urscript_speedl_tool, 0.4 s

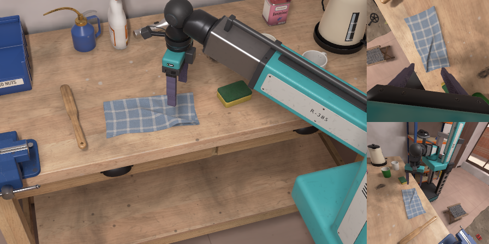R 6 1046 1036, 0 100 0, 30 0 95, 90. Camera 2058, 2 75 66, 100 -2 0

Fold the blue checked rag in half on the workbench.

speedl(in_tool([0.125, -0.014, 0.001, 0.00, 0.00, 0.00]), a=5)
rq_move(76)
